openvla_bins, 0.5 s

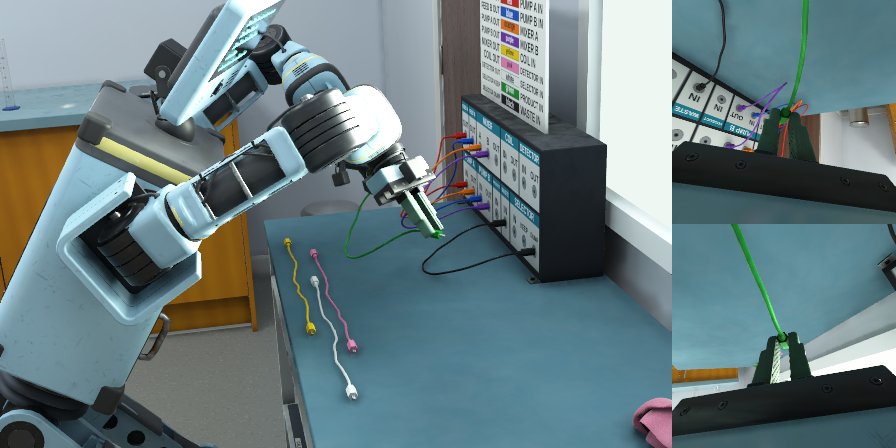R 160 7 1616, 51 84 -20, 69 -26 68, 13. L 87 -82 1910, 44 54 72, -79 -16 60, 13. Base. Camera 1540, -6 -95 -32

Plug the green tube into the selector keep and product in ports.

170 108 183 124 65 108 0 172 121 140 132 198 151 0 128 128 128
